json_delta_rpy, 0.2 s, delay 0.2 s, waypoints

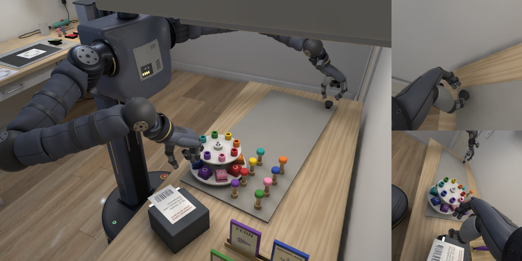R 444 -245 949, 0 0 -100, 38 93 0, 32, tips 15 23 124, 24 70 125, 7 71 125, -10 40 66, -21 39 59. L 655 479 868, 0 0 -100, -91 -41 0, 32, tips 15 -23 125, 24 -71 126, 6 -70 126, -10 -41 66, -21 -39 59. Base. Camera 838 -717 1479, -49 66 -58, 82 57 -4

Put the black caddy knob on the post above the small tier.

{"right": {"position": {"x": 1.0, "y": -0.4, "z": 0.0}, "rotation": {"roll": 0.4, "pitch": 0.2, "yaw": 0.0}, "grip": 0.34, "thumb": {"thumb_x": -0.5, "thumb_y": -0.5, "thumb_z": -0.8}, "index": {"index_x": -0.4, "index_y": -0.2, "index_z": -0.3}, "middle": {"middle_x": 0.0, "middle_y": 0.8, "middle_z": 0.8}, "ring": {"ring_x": 0.0, "ring_y": -0.1, "ring_z": 0.0}, "little": {"little_x": 0.2, "little_y": 0.0, "little_z": 0.0}}, "left": {"position": {"x": -2.9, "y": 4.1, "z": -20.0}, "rotation": {"roll": 0.1, "pitch": -0.1, "yaw": -0.5}, "grip": 0.49, "thumb": {"thumb_x": 0.0, "thumb_y": 7.0, "thumb_z": 0.0}, "index": {"index_x": 0.0, "index_y": -7.0, "index_z": 0.0}, "middle": {"middle_x": 0.0, "middle_y": -8.0, "middle_z": 0.0}, "ring": {"ring_x": 0.0, "ring_y": 0.0, "ring_z": 0.2}, "little": {"little_x": 0.6, "little_y": -0.1, "little_z": -0.3}}, "base": {"forward": 0.0, "left": 0.0, "turn_left": 0.1}}
